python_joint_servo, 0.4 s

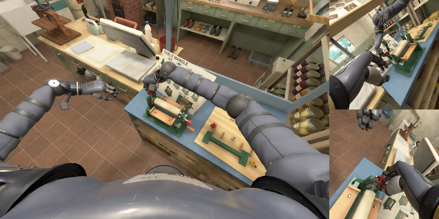R joints 60 8 -72 76 57 -56 1, 565 111 213, 2 1 -100, 49 87 2, 19, tips 15 30 124, 21 63 126, 4 64 125, -12 67 121, -26 81 111. L joints 9 62 -15 95 121 -58 -73, 481 301 250, 18 -40 -90, -37 82 -43, 20, tips 15 -30 125, 24 -64 126, 7 -64 126, -10 -40 66, -22 -39 59. Torso joints 910. Base. Camera 119 5 746, 52 3 -85, 6 -100 0
right.servo_j([1.054, 0.144, -1.254, 1.322, 0.988, -0.983, 0.023])
right.gripper.move(0.019)
right.move_thumb(0.015, 0.030, 0.124)
right.move_index(0.021, 0.063, 0.126)
right.move_middle(0.004, 0.064, 0.125)
right.move_ring(-0.012, 0.067, 0.121)
right.move_little(-0.026, 0.081, 0.111)
left.servo_j([0.163, 1.087, -0.258, 1.663, 2.106, -1.017, -1.276])
left.gripper.move(0.020)
left.move_thumb(0.015, -0.030, 0.125)
left.move_index(0.024, -0.064, 0.126)
left.move_middle(0.007, -0.064, 0.126)
left.move_ring(-0.010, -0.040, 0.066)
left.move_little(-0.022, -0.039, 0.059)
torso.move(0.910)
base.move(0.000, 0.000, 0.000)

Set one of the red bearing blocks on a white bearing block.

right.servo_j([1.037, 0.145, -1.258, 1.315, 0.976, -0.964, 0.020])
right.gripper.move(0.004)
right.move_thumb(0.016, 0.039, 0.122)
right.move_index(0.021, 0.057, 0.125)
right.move_middle(0.004, 0.060, 0.124)
left.servo_j([0.164, 1.087, -0.259, 1.663, 2.105, -1.017, -1.276])
left.move_thumb(0.015, -0.029, 0.125)
left.move_middle(0.007, -0.065, 0.126)
left.move_ring(-0.010, -0.040, 0.065)
left.move_little(-0.021, -0.039, 0.059)
